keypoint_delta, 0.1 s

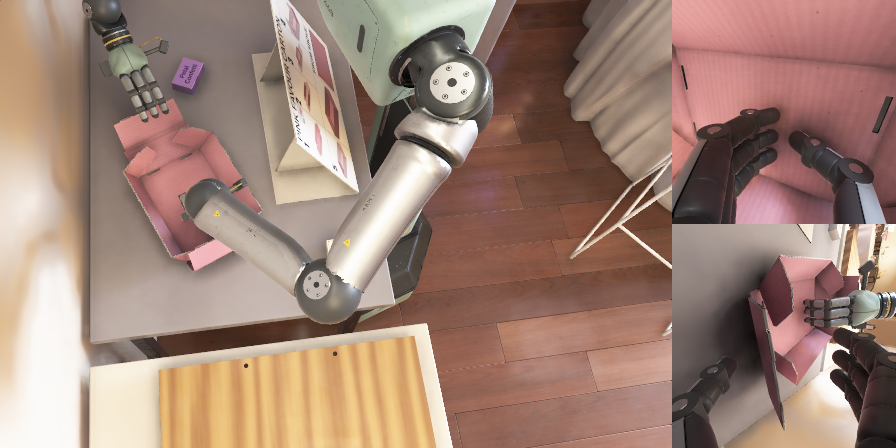R -310 1187 756, 41 56 -72, 28 -83 -49, 94, tips 0 -57 145, 23 55 147, 0 56 147, -23 55 146. L -193 1262 551, -20 93 30, 51 36 -78, 9, tips 0 14 144, 23 -13 146, 0 -13 146, -23 -13 146. Base. Camera 1285, 8 92 39, 100 -8 0

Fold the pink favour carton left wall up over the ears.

R497527507508484479497481497t500500499i500500500m500500500r500500500 L502510499511507483490493515t500521505i500501499m500499500r500500500 B500500500
